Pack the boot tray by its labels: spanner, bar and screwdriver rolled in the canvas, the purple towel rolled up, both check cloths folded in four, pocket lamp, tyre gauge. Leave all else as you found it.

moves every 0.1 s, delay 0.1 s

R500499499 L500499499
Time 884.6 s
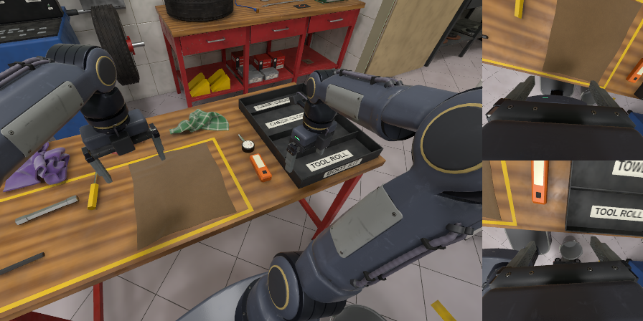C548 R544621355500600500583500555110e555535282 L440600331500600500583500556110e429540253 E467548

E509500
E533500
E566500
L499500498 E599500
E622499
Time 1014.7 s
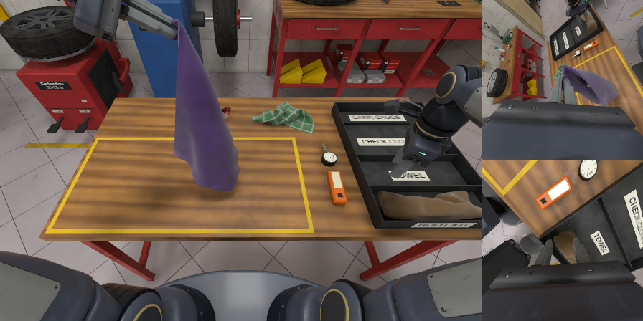C552 R596615331500600500550500587040e580535258 L471542351577558527478563426004e422534261 E500552

hold
hold
hold
hold
hold
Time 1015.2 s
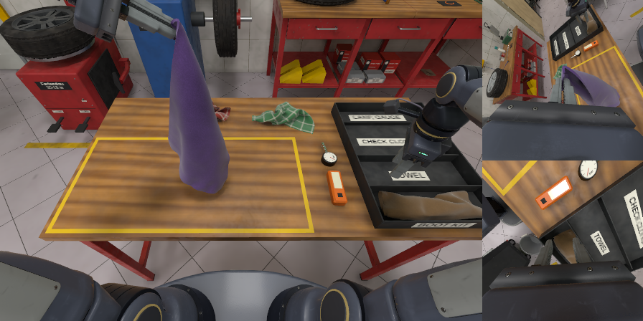C552 R596615331500600500550500587040e580535258 L471542351577558527478563426004e422534261 E500552

hold
hold
hold
hold
hold
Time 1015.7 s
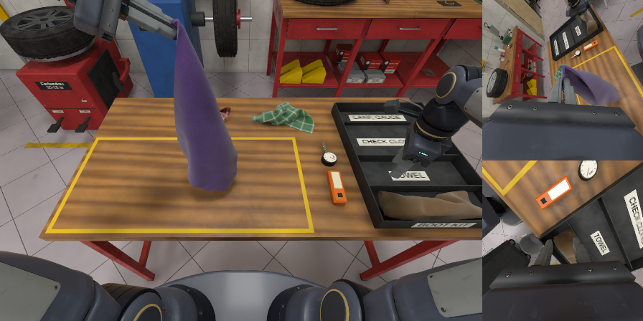C552 R596615331500600500550500587040e580535258 L471542351577558527478563426004e422534261 E500552

hold
hold
hold
hold
hold
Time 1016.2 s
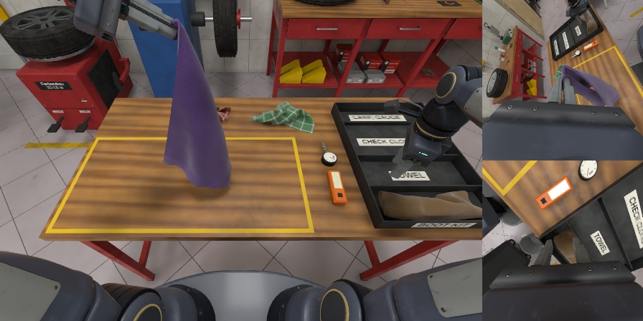C552 R596615331500600500550500587040e580535258 L471542351577558527478563426004e422534261 E500552

hold
hold
hold
hold
hold
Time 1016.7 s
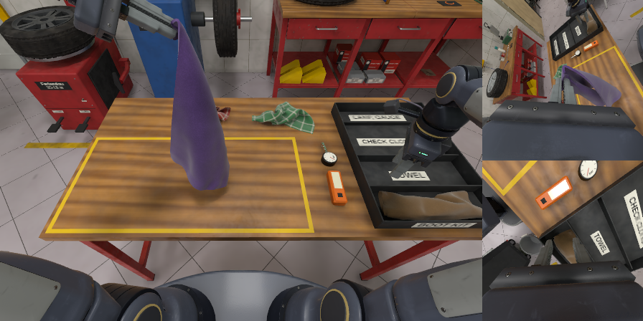C552 R596615331500600500550500587040e580535258 L471542351577558527478563426004e422534261 E500552

hold
hold
hold
hold
hold
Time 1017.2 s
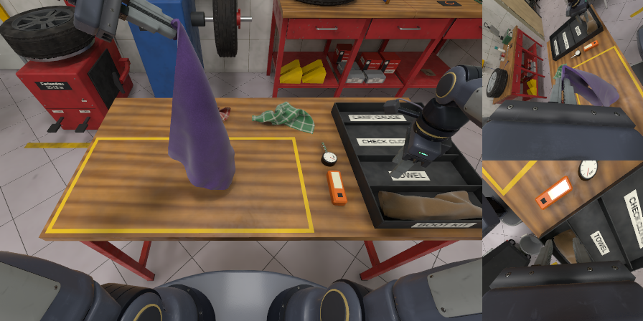C552 R596615331500600500550500587040e580535258 L471542351577558527478563426004e422534261 E500552

hold
hold
hold
hold
hold
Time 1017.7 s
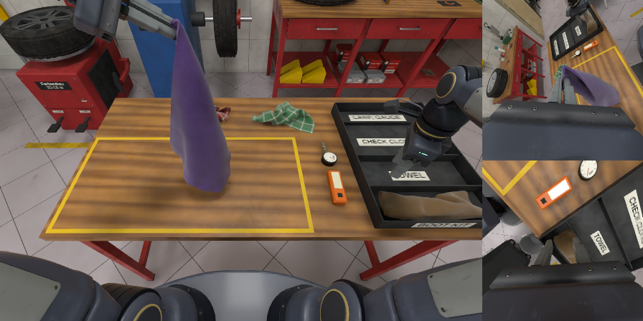C552 R596615331500600500550500587040e580535258 L471542351577558527478563426004e422534261 E500552

hold
hold
hold
hold
hold
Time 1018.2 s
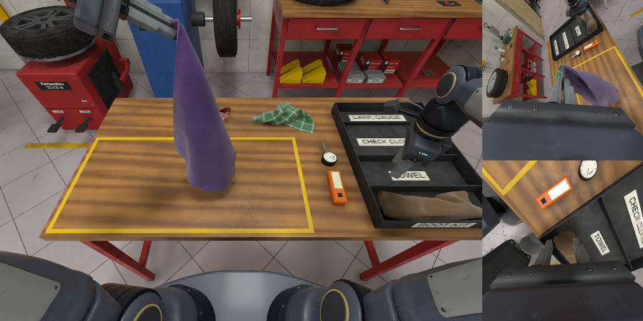C552 R596615331500600500550500587040e580535258 L471542351577558527478563426004e422534261 E500552

hold
hold
hold
hold
hold
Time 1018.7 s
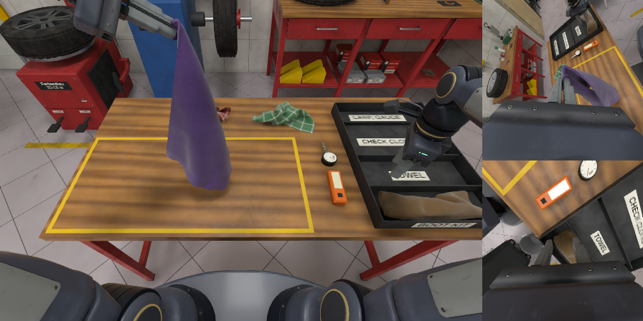C552 R596615331500600500550500587040e580535258 L471542351577558527478563426004e422534261 E500552

hold
hold
hold
hold
hold
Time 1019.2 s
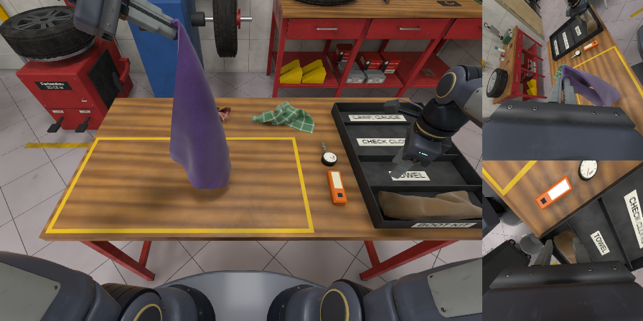C552 R596615331500600500550500587040e580535258 L471542351577558527478563426004e422534261 E500552

hold
hold
hold
hold
L501498497499496501500
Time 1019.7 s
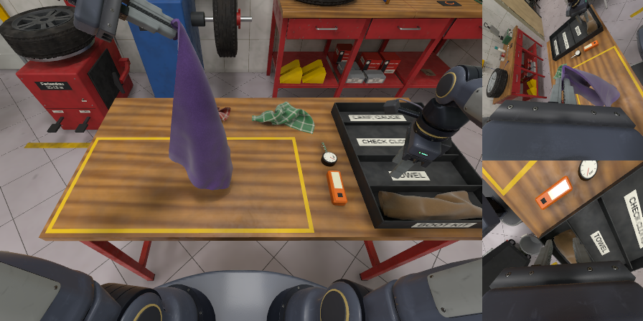C552 R596615331500600500550500587040e580535258 L471542351577558527478563426004e422534261 E500552

L503498495497492502500
L504497492496489502500
L505496491496486503500
L506497491495485504500
L506497491494485504500
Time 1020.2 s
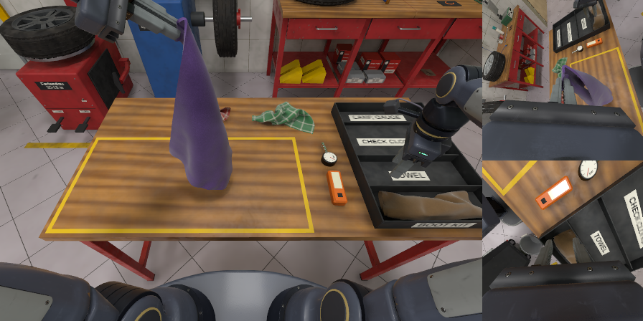C552 R596615331500600500550500587040e580535258 L473541348568564537490558419004e421534256 E500552

L506497491494485504500
L505497490495485504500
L505497490495484504500
L505497490494485504500
L505497490494485504500
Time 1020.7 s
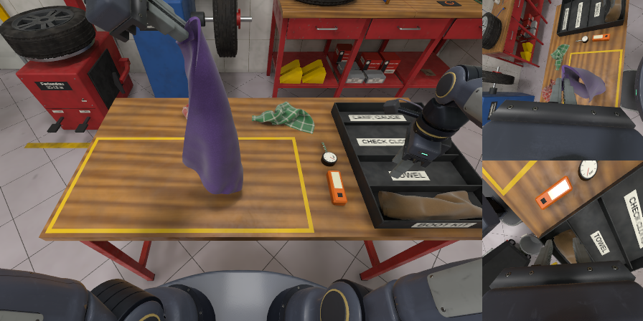C552 R596615331500600500550500587040e580535258 L476540343550573547511548413004e420534252 E500552

L505497490494485504500
L506497489494485504500
L506496489495485504500
L505497489495485504500
L504497489495485503500
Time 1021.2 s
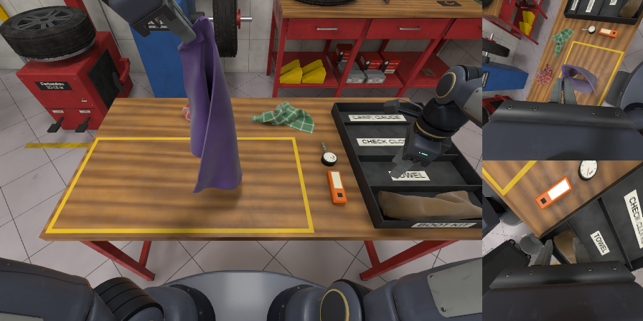C552 R596615331500600500550500587040e580535258 L480538338530581550532541414004e422534256 E500552

L504498491496485499500
L504498491497484495500
L503499492497485494500
L503499492497486494500
L503499493498485493500
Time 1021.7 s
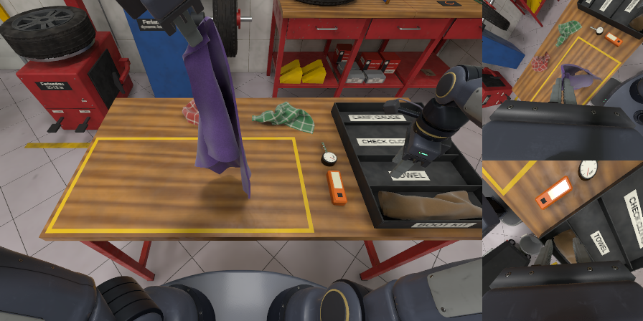C552 R596615331500600500550500587040e580535258 L482538334520584551557532424004e425533259 E500552

L503499493498485493500
L502499493498484494500
L502500494498485494500
L503500494498485494500
L503500493498485494500
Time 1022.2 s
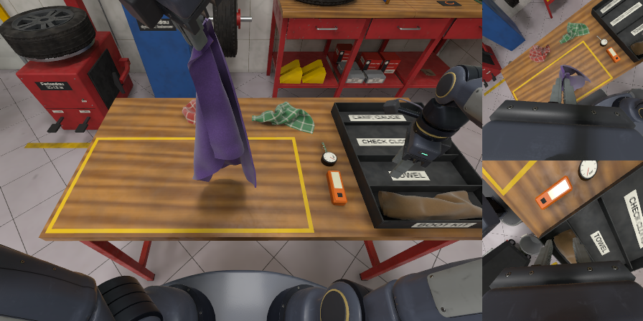C552 R596615331500600500550500587040e580535258 L484538331515584553579521443004e426533259 E500552

L504499493498485494500
L503499493498485493500
L504499493498485493500
L503500493497485494500
L503500494497485494500
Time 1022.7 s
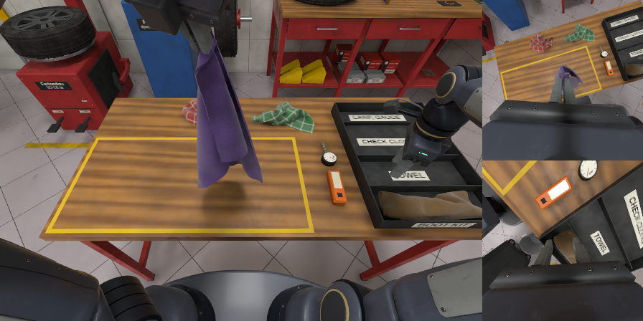C552 R596615331500600500550500587040e580535258 L486538328510585553594509468004e428533260 E500552

L503499494498485494500
L503499493498485494500
L503499492498485494500
L503500493498485494500
L503500493498485493500
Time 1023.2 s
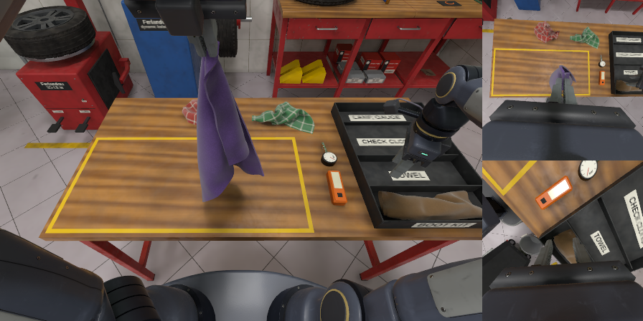C552 R596615331500600500550500587040e580535258 L488538325505586551600497496004e430532262 E500552

L503500493498484493500e507499499
L503499493498485494500
L504499493498487495500
L503500494498489495500
L501500495499491496500
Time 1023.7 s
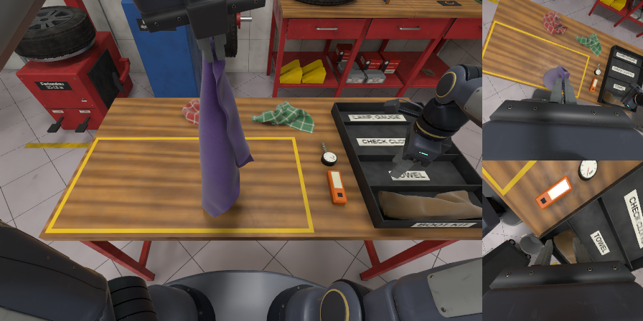C552 R596615331500600500550500587040e580535258 L491538322501588548596486523004e434531262 E500552

L500499496499494498500
L500499497500497499500
hold
hold
hold
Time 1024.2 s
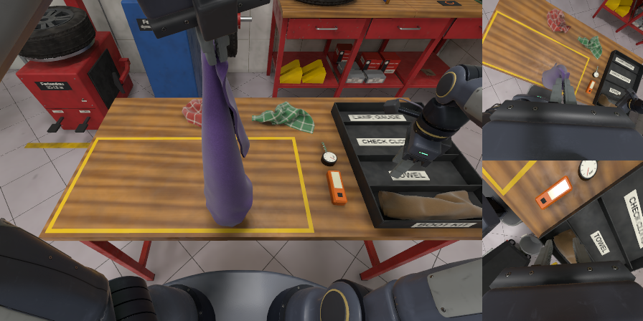C552 R596615331500600500550500587040e580535258 L491538321500588547594484531004e435531263 E500552

hold
hold
hold
hold
hold
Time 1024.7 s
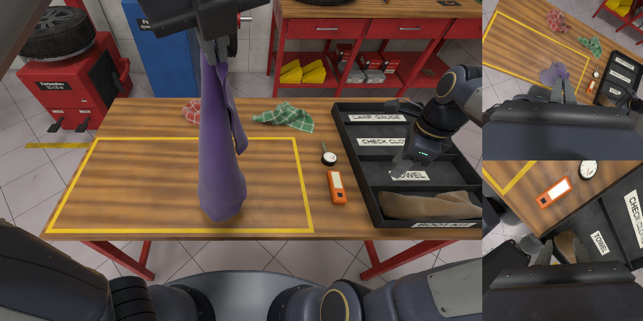C552 R596615331500600500550500587040e580535258 L491538321500588547594484530004e435531263 E500552

hold
hold
hold
hold
hold
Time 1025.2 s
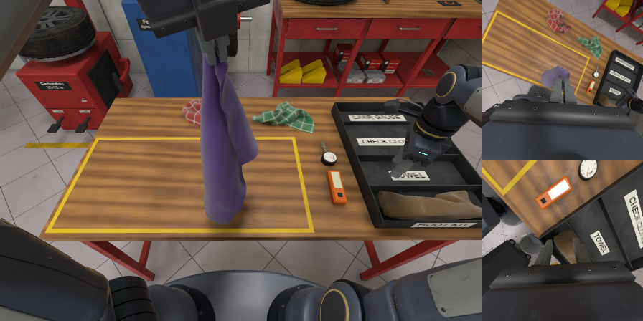C552 R596615331500600500550500587040e580535258 L491538321500588547594484530004e435531263 E500552

hold
hold
hold
hold
hold
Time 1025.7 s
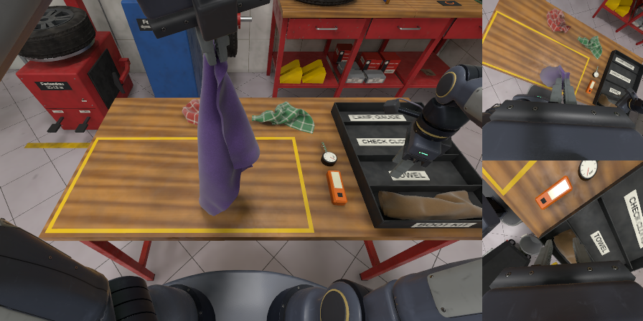C552 R596615331500600500550500587040e580535258 L491538321500588547594484530004e435531263 E500552

hold
hold
hold
hold
hold
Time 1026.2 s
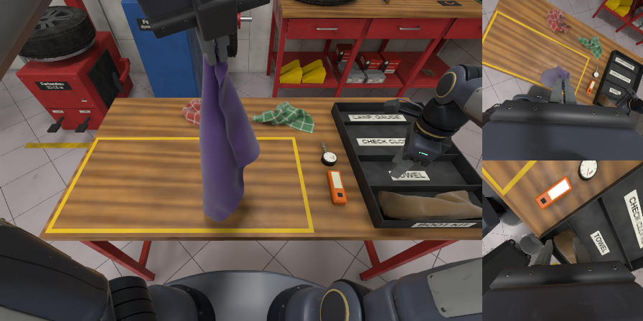C552 R596615331500600500550500587040e580535258 L491538321500588547594484530004e435531263 E500552

hold
hold
hold
hold
hold
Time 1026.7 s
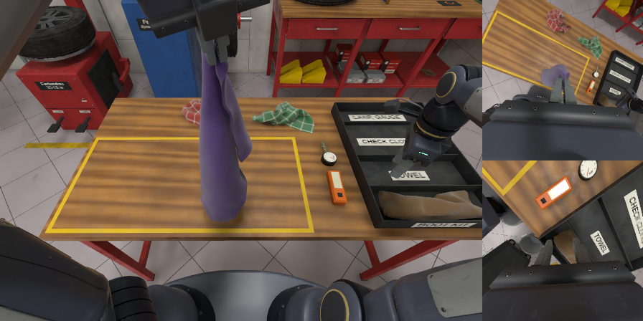C552 R596615331500600500550500587040e580535258 L491538321500588547594484530004e435531263 E500552

hold
hold
hold
hold
hold
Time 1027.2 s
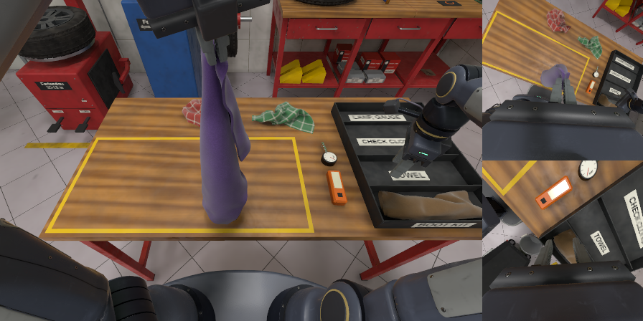C552 R596615331500600500550500587040e580535258 L491538321500588547594484530004e435531263 E500552

hold
hold
hold
hold
hold
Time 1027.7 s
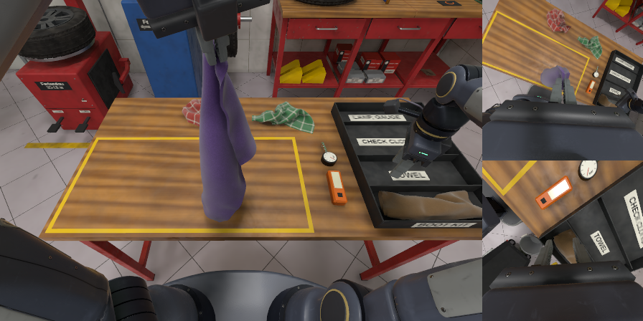C552 R596615331500600500550500587040e580535258 L491538321500588547594484530004e435531263 E500552

hold
hold
hold
hold
hold
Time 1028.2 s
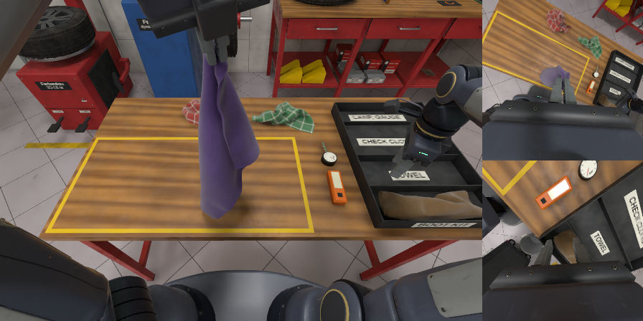C552 R596615331500600500550500587040e580535258 L491538321500588547594484530004e435531263 E500552

hold
hold
hold
hold
hold
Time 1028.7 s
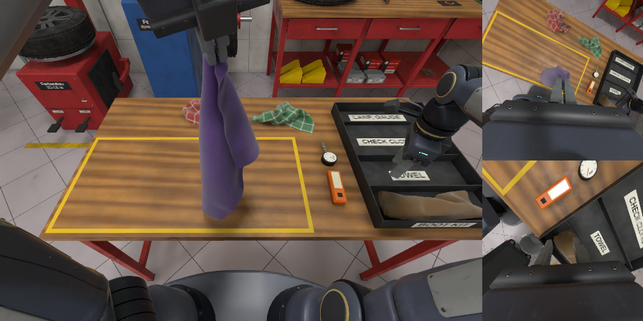C552 R596615331500600500550500587040e580535258 L491538321500588547594484530004e435531263 E500552

R494498501501498503504
R487497503501495507503
R479496505502492511500
R474495507502490514505
R472494508502490515500
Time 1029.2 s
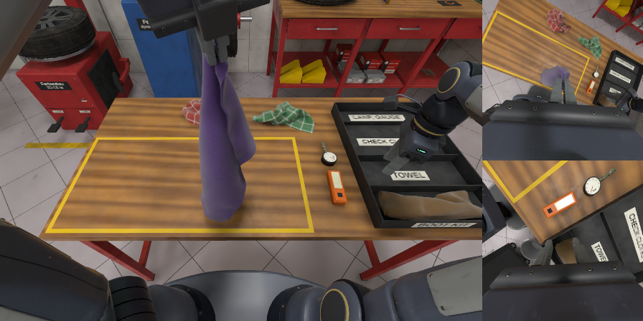C552 R590614333487599501541504591043e580535259 L491538321500588547594484530004e435531263 E500552

R472494508502490515504
R473494508502490515500
R474494508502490514500
R473494508502490515500
R473494507502490515503
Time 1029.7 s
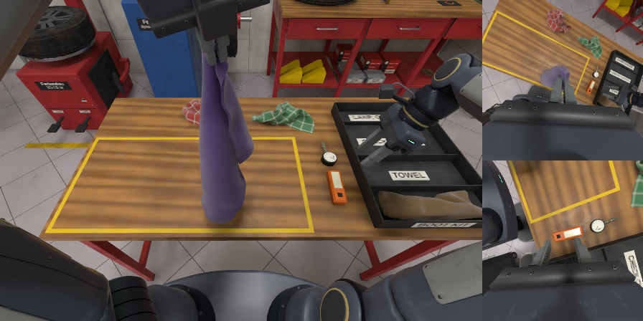C552 R575611338460592499521510597047e582537264 L491538321500588547594484530004e435531263 E500552

R471496506502490515500
R468497505502491515500
R466501503502492515500
R464504502501493516500
R462504502501493517500
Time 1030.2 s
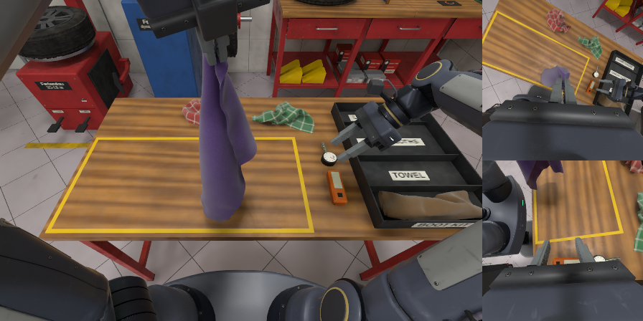C552 R560610341439579493502510599050e584539272 L491538321500588547594484530004e435531263 E500552

R460504502501493517500
R460505501501493516500
R461505500501494516500
R461505500501494517500
R463504500501494517500
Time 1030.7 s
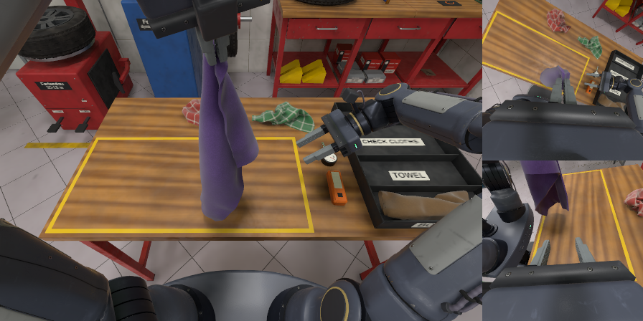C552 R536614343417553484485506599050e586544282 L491538320500588547594484530004e435531263 E500552

R467504500500494515500e500513525
R471504500500495512500
R477503500501496509500
R484501500501497507500
R493500500
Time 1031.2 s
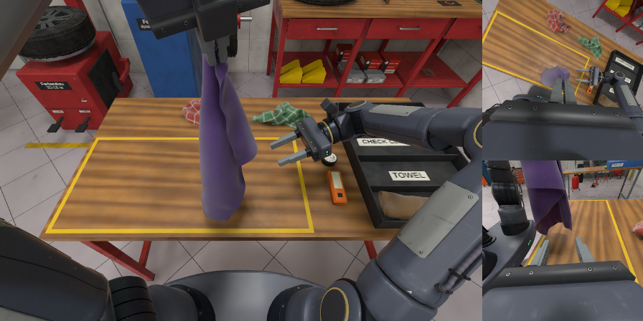C552 R520616343409533475474501597050e587551294 L491538320500588547594484530004e435531262 E500552

R498499499500500501500
hold
hold
hold
hold
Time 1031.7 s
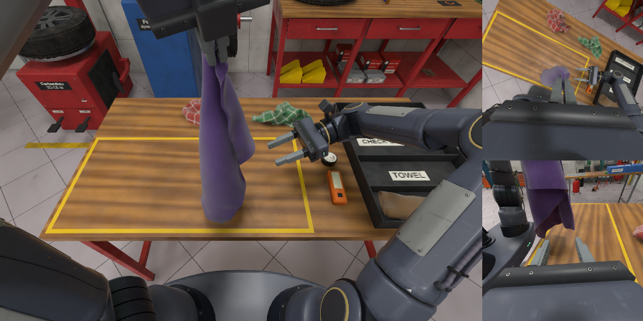C552 R519616343408531475473500596050e587552296 L491538320500588547594484530004e435531262 E500552

hold
hold
hold
hold
hold
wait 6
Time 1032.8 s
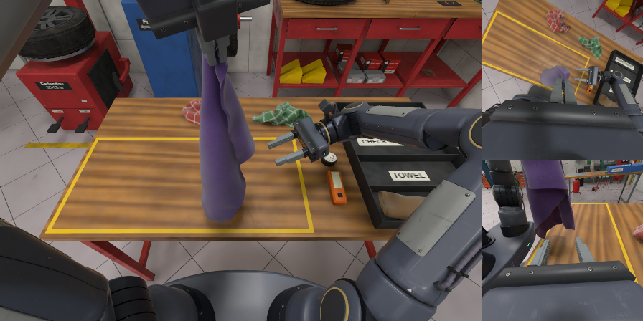C552 R519616343408531475474500596050e587552296 L491538320500588547594484530004e435531262 E500552

hold
hold
hold
hold
hold
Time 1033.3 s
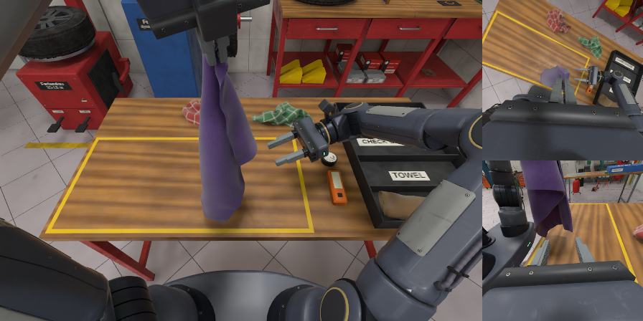C552 R519616343408531475474500596050e587552296 L491538320500588547594484530004e435531262 E500552

hold
hold
hold
hold
hold
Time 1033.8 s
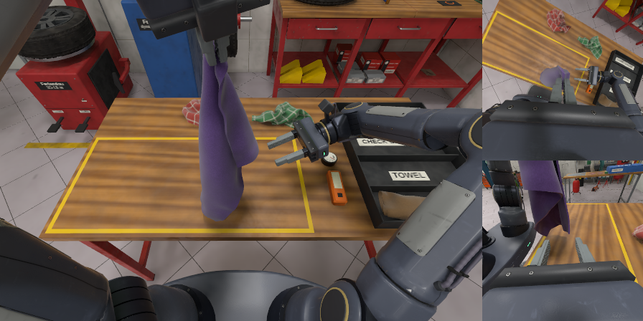C552 R519616343408531475474500596050e587552296 L491538320500588547594484530004e435531262 E500552

hold
hold
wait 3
R494501500500499500506
R487503500500497500507
R480505500500495500500
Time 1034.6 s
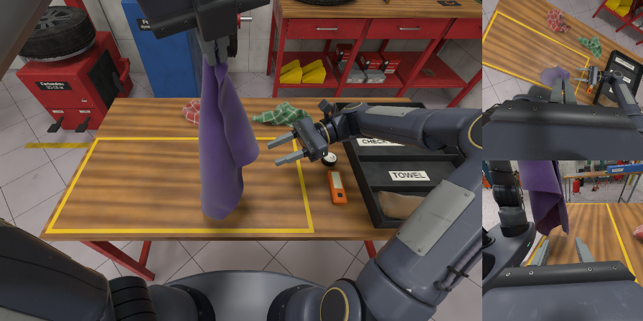C552 R519616343408531474473500596050e587552296 L491538320500588547594484530004e435531263 E500552

R476506500500494500512
R474506499500494500500
R475505498501495500500
R475506496501497500500
R476507494500499500497
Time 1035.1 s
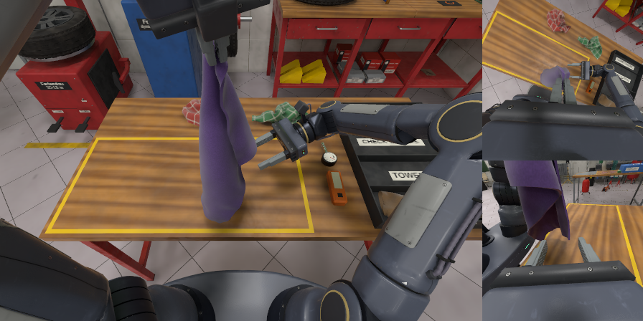C552 R506620343412531465463500593062e582557305 L491538320500588547594484530004e435531262 E500552

R477507492
R481506492500500500496
R486504493
R490502495
R495501497
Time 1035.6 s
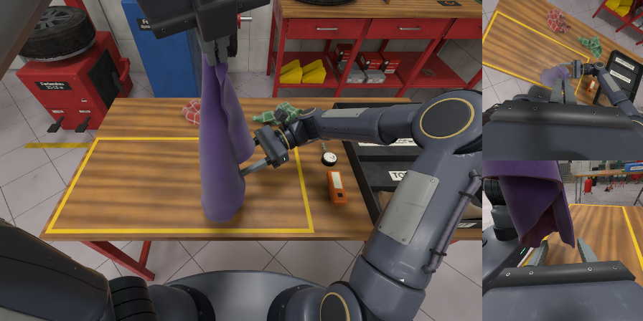C552 R495623340412530464462500592058e579558308 L491538320500588547594484530004e435531262 E500552

hold
hold
R500499499500500500460
R500499499500500500460
R500499499500500500460
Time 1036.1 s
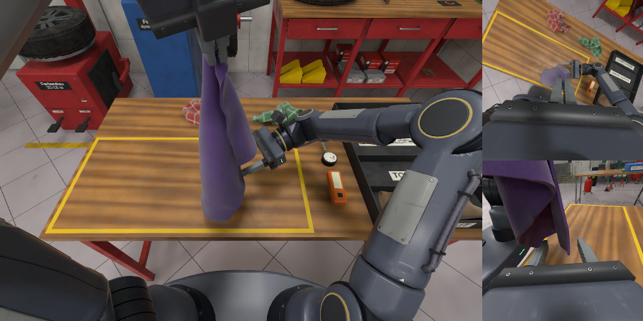C552 R494624340412531464462500593058e579558308 L491538320500588547594484530004e435531262 E500552

hold
hold
R500500499500500500460
R500500499500500500472
hold
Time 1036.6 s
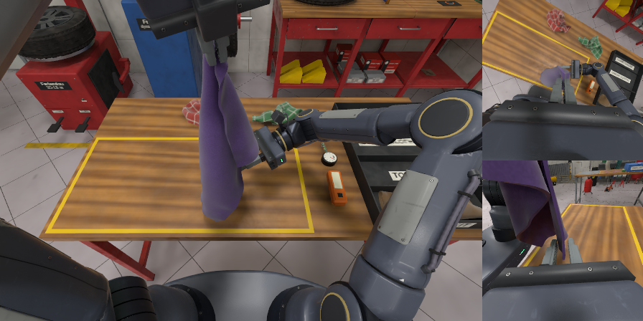C552 R494624340412530464462500593021e579558308 L491538320500588547594484530004e435531262 E500552

hold
hold
hold
hold
hold
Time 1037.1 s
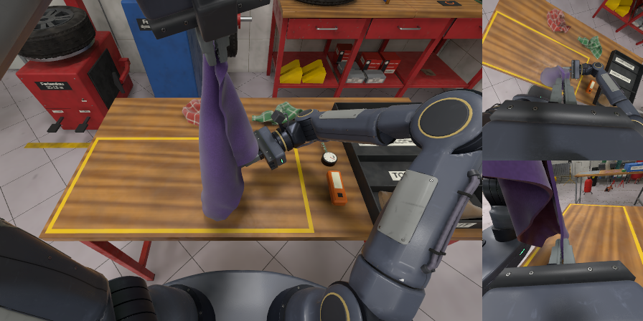C552 R494624340412530464462500593003e579558308 L491538320500588547594484530004e435531262 E500552

hold
hold
hold
hold
hold
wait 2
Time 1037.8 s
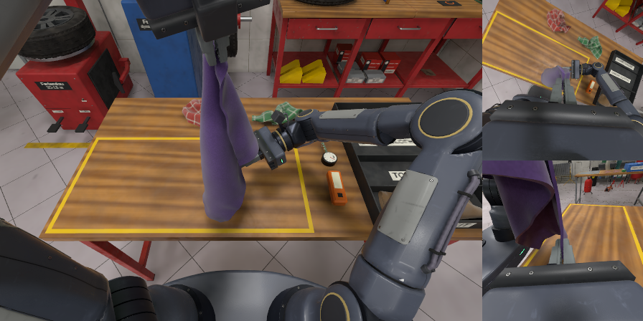C552 R494624340412530464462500593003e579558308 L491538320500588547594484530004e435531262 E500552

hold
hold
R498498497499502499500 L497497504500499499500
R496497495497503498500 L494495509
R493496491494505497500 L492492515501498498500
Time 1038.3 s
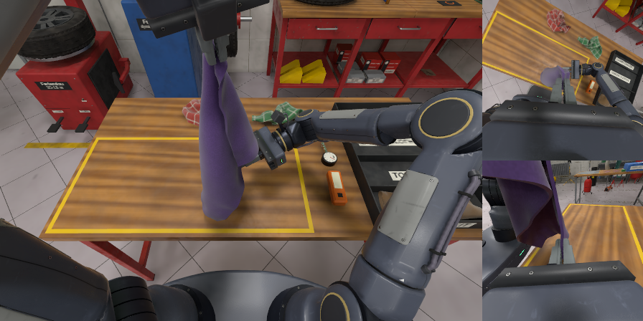C552 R494624339412531464463501593003e579557308 L491537321500588547594483531004e435531263 E500552

R492495488492507496500 L491490520502497498500
R492494488492507496500 L490491520502498498500
R492493488492507496500 L490492520502498498500
R491493489492507496500 L490493521502498497500
R491493489492507495500 L491493522502498497500
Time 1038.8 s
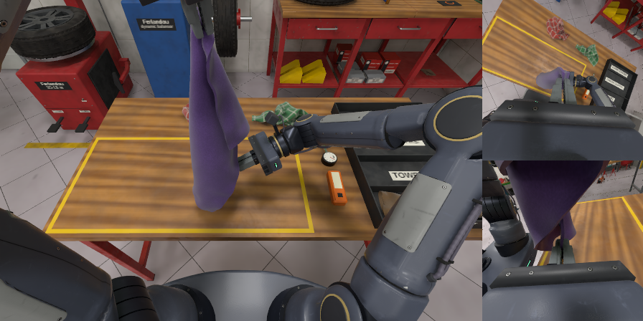C552 R490621334410532471475516595003e578552302 L486533332502587549592479534004e437531266 E500552

R490493489492507495500 L490494521502497498500
R491493489492507496500 L491496520502497498500
R491493488492507496500 L492497520502498498500
R491492488492508496500 L492497520502498498500
R490491487492508496500 L492497521502498497500
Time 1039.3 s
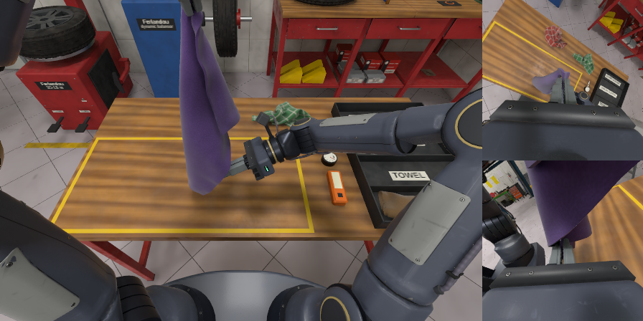C552 R485617328409536478490533594003e576546295 L481531344504586551589474537004e439532271 E500552

R491490488492507496500 L492498521502498497500
R491490489492507496500 L492498520502497498500
R492490489492507496500 L492499520502497498500
R491489489492507496500 L492501520502498498500
R490489489491507496500 L491503520502498497500
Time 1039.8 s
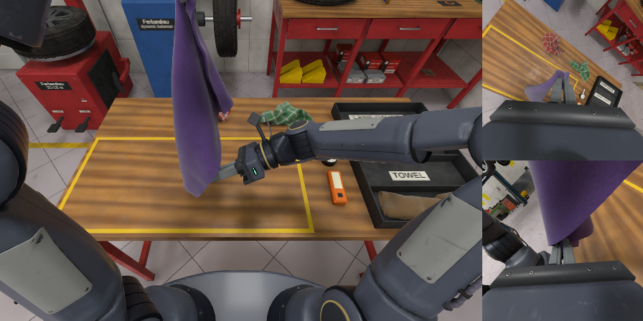C552 R480613323409539484504546589003e574540285 L477530355505584554587470539004e442533276 E500552

R490489490492507496500 L492504519502498497500
R490489490492507496500 L492505518502498498500
R490489490492507496500 L492506517502498498500
R491489491492507496500 L493508517501498498500
R491488492492507496500 L492509518501498498500
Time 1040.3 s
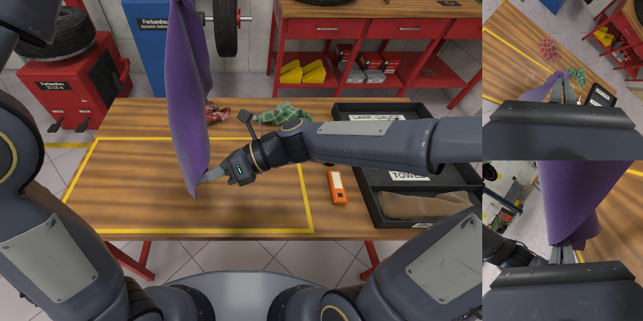C552 R474606317411545490521559578003e573537277 L472533367507582556583464542004e441535280 E500552

R491489492492507496500 L492509518502497497500
R491488493492507496500 L493510516502497497500
R491487493491508496500 L493511515502498498500
R490487494491508496500 L494512515502498498500
R489487494492507496500 L494513515502498497500
